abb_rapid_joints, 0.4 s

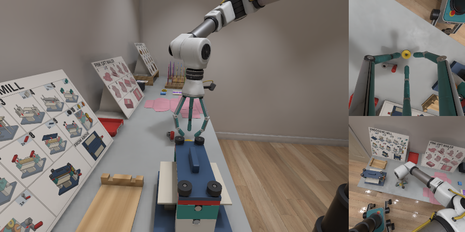R joints 51 82 -82 105 -105 62 142, 352 -411 53, 0 0 -100, 42 91 0, 43, tips 0 -28 199, 24 14 199, -24 14 199. Torso joints 466. Base. Camera 633 127 364, -34 -86 -38, -93 35 5
MoveAbsJ [50.9,81.5,-82.4,105.3,-105.2,61.6,142.4], vmax, fine, tool0;
g_MoveTo 42.8;
Set_thumb [0.0,-27.7,199.4];
Set_index [24.3,14.3,199.4];
Set_middle [-23.9,13.5,199.1];
Set_torso [466.1];
Set_base [0.0,0.0,0.0];

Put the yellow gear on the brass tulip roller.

MoveAbsJ [52.7,79.3,-88.2,102.1,-106.1,57.5,142.6], vmax, fine, tool0;
Set_thumb [0.0,-27.2,199.5];
Set_index [24.1,14.2,199.3];
Set_middle [-24.7,14.1,199.5];
Set_base [0.0,-0.1,0.0];
